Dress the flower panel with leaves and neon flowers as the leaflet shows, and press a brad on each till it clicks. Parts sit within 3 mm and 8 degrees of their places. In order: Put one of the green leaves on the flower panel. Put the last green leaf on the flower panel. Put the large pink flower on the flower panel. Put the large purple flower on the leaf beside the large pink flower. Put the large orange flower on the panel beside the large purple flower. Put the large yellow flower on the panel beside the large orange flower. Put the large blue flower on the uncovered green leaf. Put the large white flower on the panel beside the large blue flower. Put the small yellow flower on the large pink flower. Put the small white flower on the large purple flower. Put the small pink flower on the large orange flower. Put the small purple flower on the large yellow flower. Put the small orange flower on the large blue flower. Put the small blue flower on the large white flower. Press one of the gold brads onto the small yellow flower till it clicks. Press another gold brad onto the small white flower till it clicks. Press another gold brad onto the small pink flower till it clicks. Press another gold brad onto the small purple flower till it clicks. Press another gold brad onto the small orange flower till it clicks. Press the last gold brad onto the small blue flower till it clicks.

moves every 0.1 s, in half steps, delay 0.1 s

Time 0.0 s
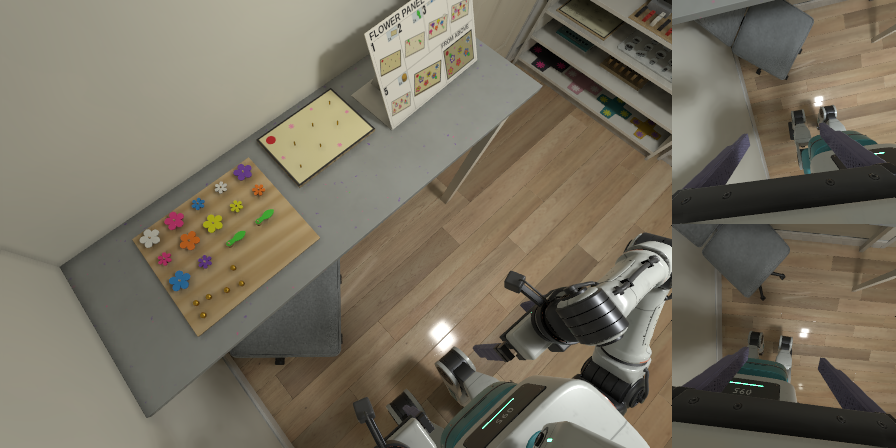C570 R580684260499600500579500561128e639652287 L515684211499600501579500561128e509645141

hold
R500496500 L500496500
R500488500e500488500 L500488500e500488500
R500476500e500474500 L500476500e500474500
R500466500e500464500 L500466500e500464500
R500456500e498460499 L500456500e502460501
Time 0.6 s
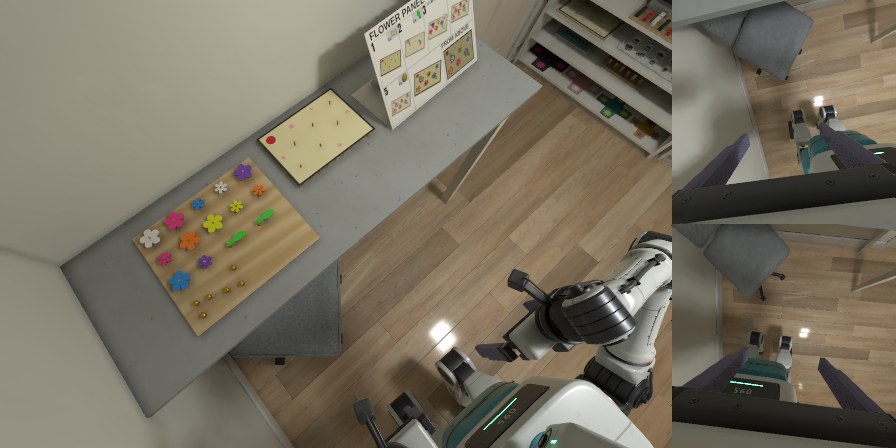C570 R580679260499600500579500561128e639647287 L515679211499600500580500561128e509640141

R500450500e497456497 L500450500e503456503
R500452500e499456497 L500452500e501456503
R500456500e500458500 L500458500e500458500
R500460500e500458500 L500460500e500458500
R500460500e500458500 L500458500e500458500
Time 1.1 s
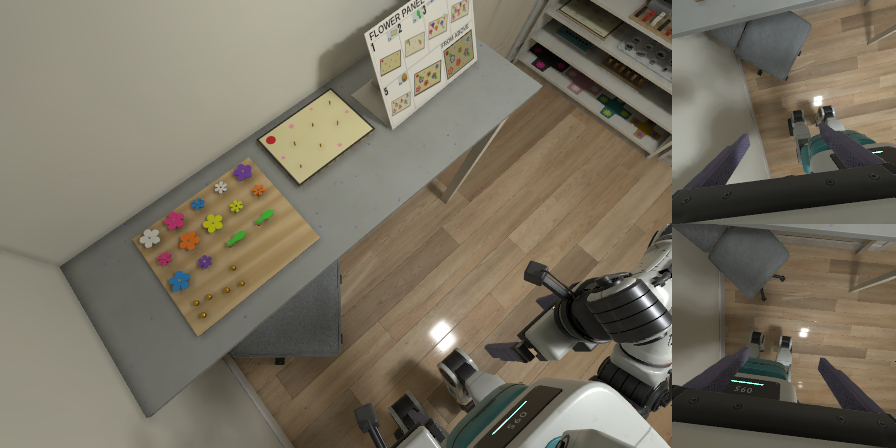C570 R580667260499600500579500561128e639638287 L515668211499600501580500561128e510630142

R500458500e500458500 L500458500e500458500
R500458500e500458500 L500458500e500458500
R500458500e500458500 L500458500e500458500
R500458500e500458500 L500460500e500458500
R500460500e500460500 L500462500e498460499
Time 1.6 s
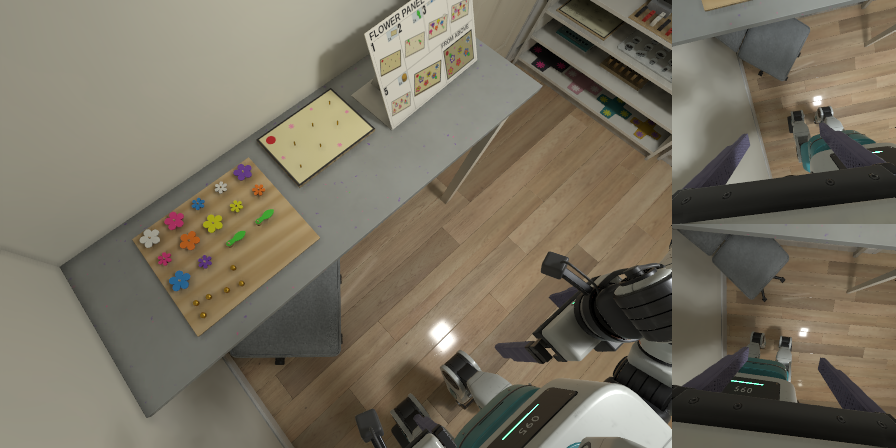C570 R580655260499600500579500561128e639624287 L515655211499600500580500561128e510617142

R500460500e500460500 L500460500e500460500
R500460500e500460500 L500458500e500460500
R500460500e500460500 L500460500e500460500
R500462500e500460500 L500462500e498460499
R500466500e501462503 L500466500e499460497
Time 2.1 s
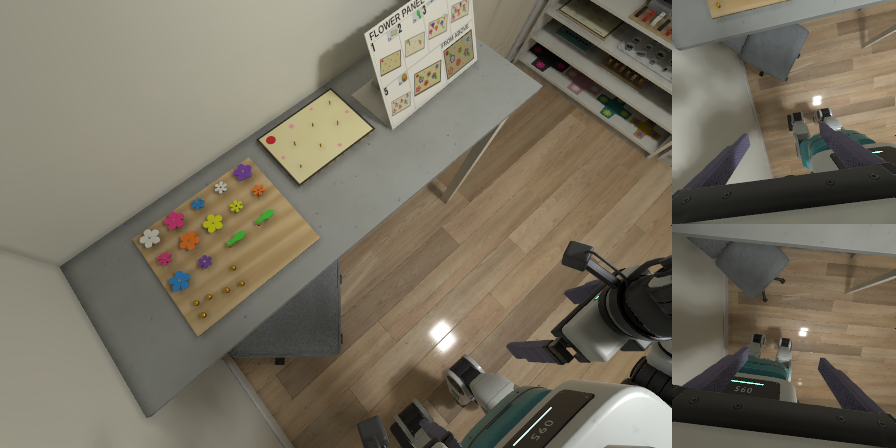C570 R580644260499600500579500561128e639613287 L515644211499600501580500561128e510606142

R500474500e504464506 L500474500e495464496
R500484500e503478503 L500484500e497478497
hold
hold
hold
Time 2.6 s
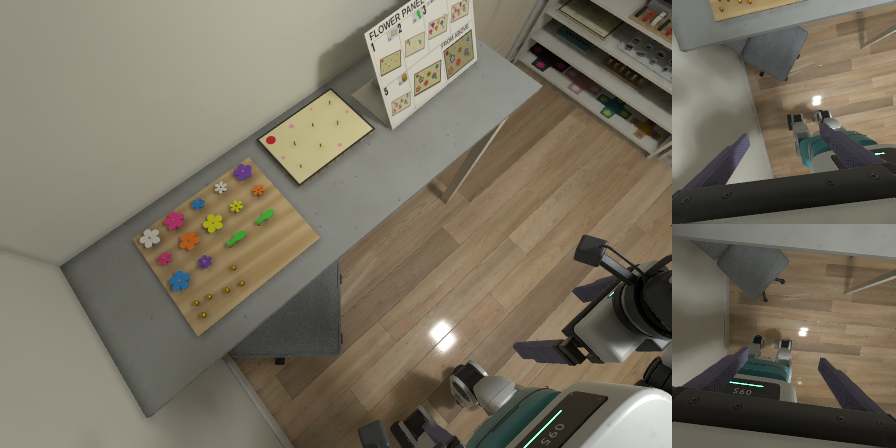C570 R580640260499600500579500561128e639608287 L515641211499600501579500561128e509601141

hold
B501500498
B505500490
B510500478
B516499465
L500500504 B521499454
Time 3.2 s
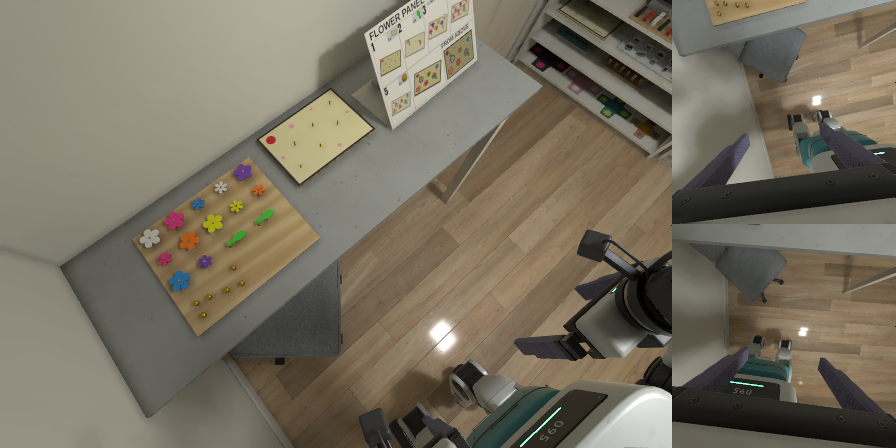C570 R581640262499600500581500558128e641608288 L514640215499600501581500558128e507601146

R501500503 B526499445
R501500503 B530499437
B532498430
L501500503 B534497426
B535497424
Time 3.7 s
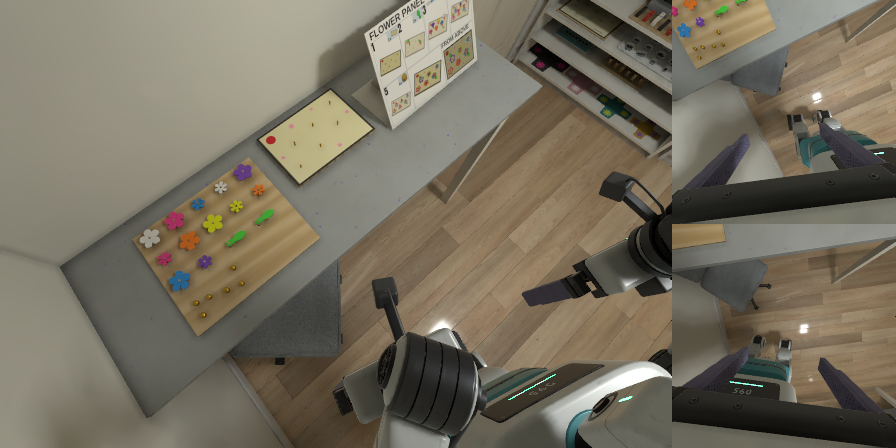C570 R590640278500600500592500539128e654608290 L515640247500600501592500539128e493601181

R503500499 B535498424
B535498425
B533498429
B530498435
B526498442
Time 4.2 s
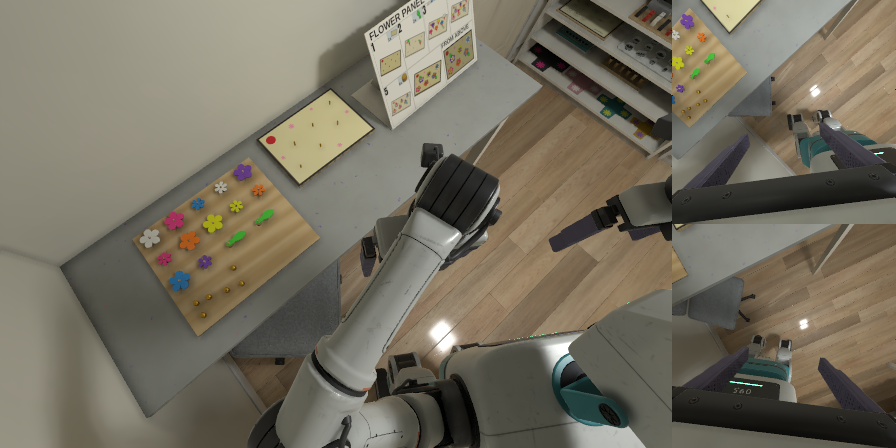C570 R608640296500600500600500509128e675608288 L528640290500600500600500509128e486600237

B522499451
B517499462
R498500499 B512500474
B507500487
R498498499 L497500497 B505500499
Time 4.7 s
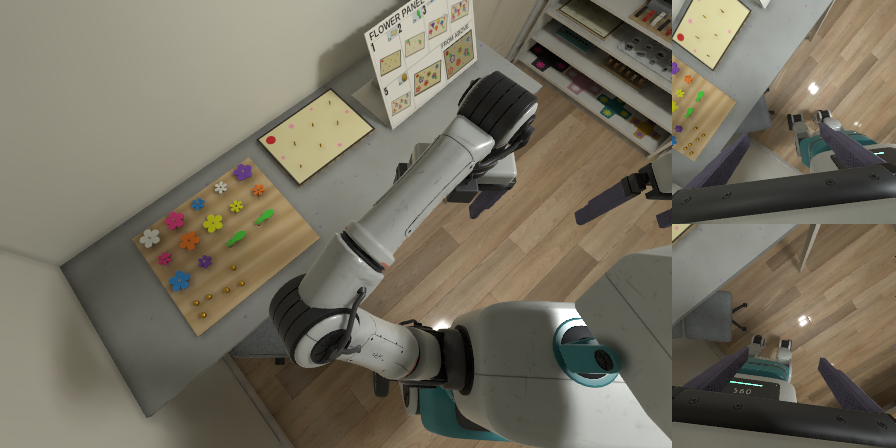C570 R619640303499600500600501494128e683608285 L539640308500600501600500494128e489600259

B510500510
B521501520
B533501530
B544501539
R498502506 L498502504 B552502546
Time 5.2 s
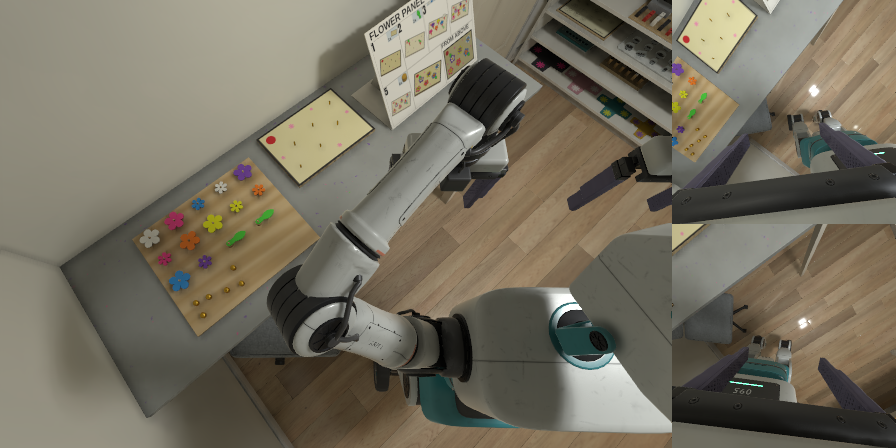C570 R615640315500600501600500501128e678608306 L533640315500600501600500501128e487601263

L497500501 B559503552
B563503557
B565503559
B565504559
B564504558
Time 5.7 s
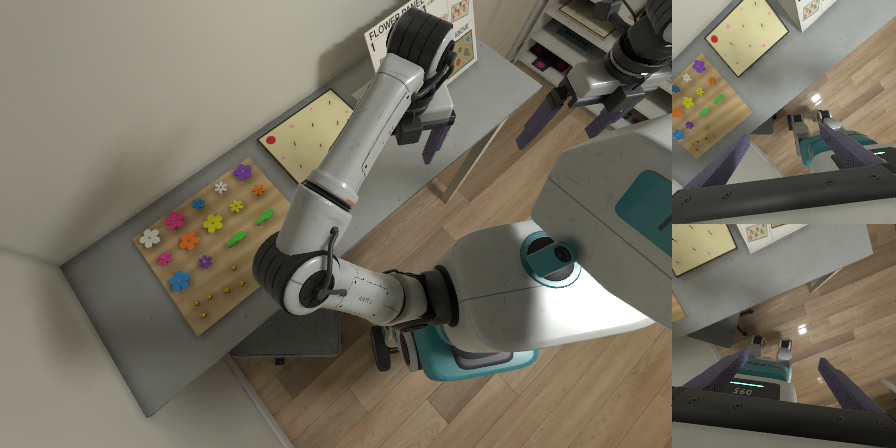C570 R598640348500600500598500520128e663608347 L518640333500600501598500520128e482601272

B560503555
B554502549
B546502542
B536502534
B526501524
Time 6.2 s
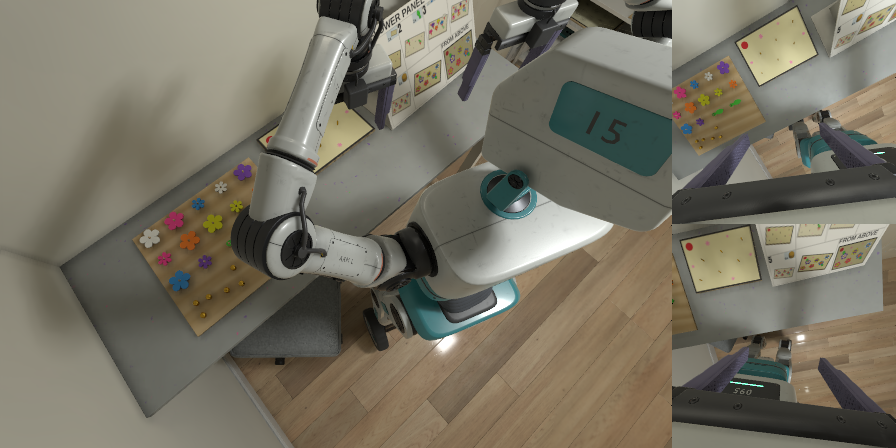C570 R573640379500600500592500539128e638608390 L498641348500600501592500538128e475601281

B515500514
L504498500
hold
hold
R501500498
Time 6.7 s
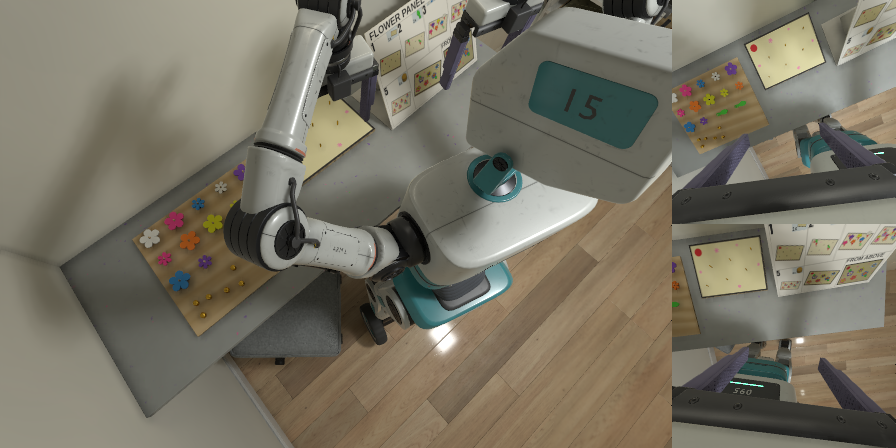C570 R567640384500600500590500543128e631608399 L493640350500600501590500543128e473601283

hold
hold
L501500498
hold
R499500502
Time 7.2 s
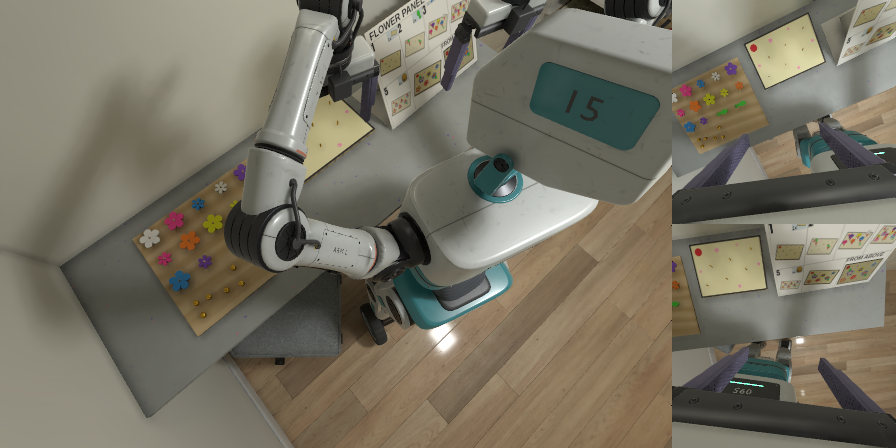C570 R567640384499600500590500543128e631608399 L493640350499600501590500543128e473601283

hold
R500500500
R501500498 L498500499500498500500
L494500498500494500500
L489498495502488501500
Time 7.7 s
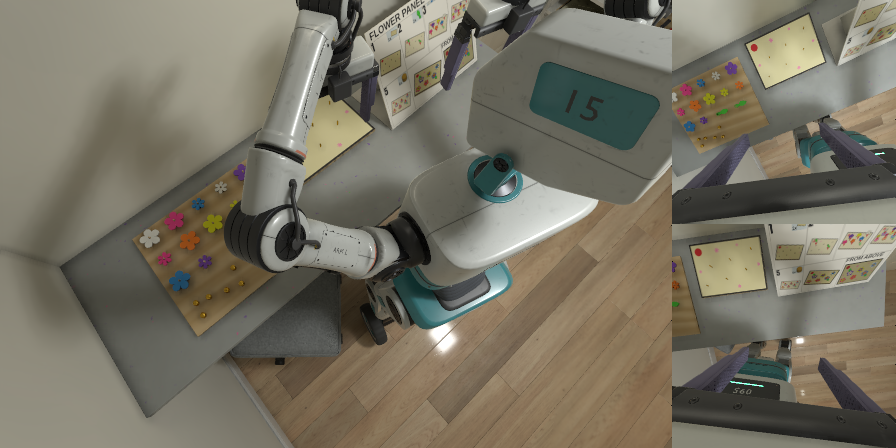C570 R567640384500600500590500543128e631608399 L493640350500600501589500545128e473601283

L483498493504480502500
L480498491504476502500
L474500489504470502500
L469498487504464502500
L466498483504460500500
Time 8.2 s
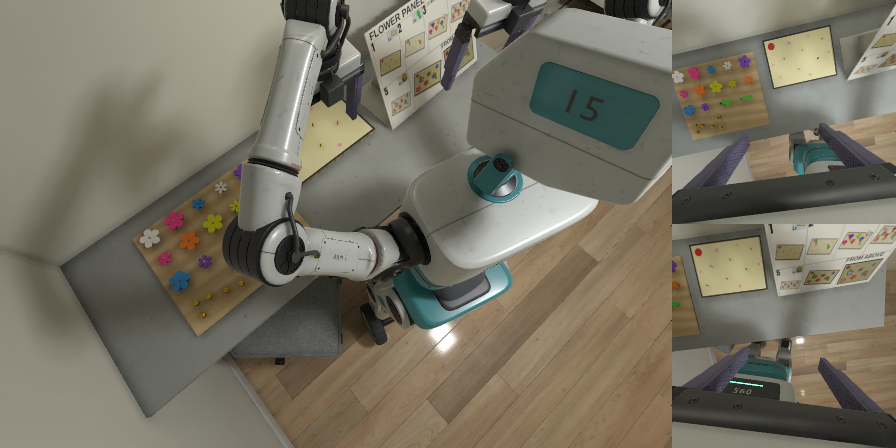C570 R567640384499600500590500543128e631608399 L487640348498600504578499563128e473602279

L463500480504454500500
L459502478506450500500
L456502475507446499500
L453504472506442496500
L452506469506438496500e491524466
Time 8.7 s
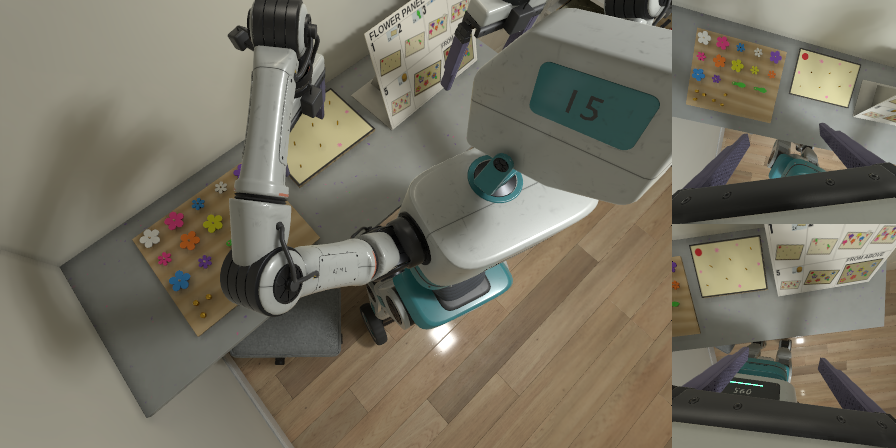C570 R567640384499600500590500543128e631608399 L476640342497600508541494591128e472605270

L450510468506434496500e490528463
L449514466507430494500e492528462
L450516464508428492500e493530460
L453520463506426490500e490534461
L453526463505424487500e490536463
